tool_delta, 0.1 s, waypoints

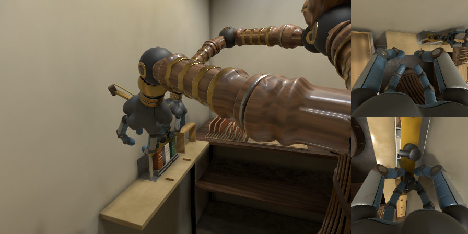R -46 395 1150, -22 97 10, -42 -19 89, 39, tips 0 -30 178, 30 -1 179, 1 29 178, -28 1 177. L -110 255 690, -25 79 56, -32 -61 72, 43, tips 0 31 179, 31 0 179, 0 -31 179, -31 0 179. Base. Camera 552, -1 27 96, 100 4 0

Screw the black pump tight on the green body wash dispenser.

R500500500500500474502t500500500i500500500m500502501r499500502 L499501500500500500501t500500500i500500500m500500500r500500500 B500500500
